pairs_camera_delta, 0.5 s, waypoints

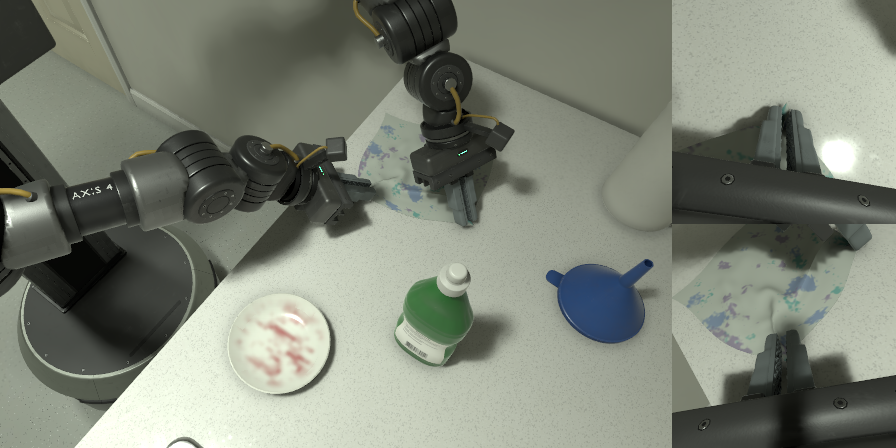R 43 -53 769, 73 5 69, 39 79 -47, 7. L 193 -14 747, 29 84 45, -85 44 -27, 7. Camera 651, 1 -51 -86

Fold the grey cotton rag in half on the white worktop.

R: position x=+5 y=+6 z=+2 rotation rx=+0.1 ry=-0.4 rz=+0.2 grip=-5 | L: position x=-4 y=+2 z=+5 rotation rx=+0.0 ry=+0.0 rz=+0.0 grip=-7
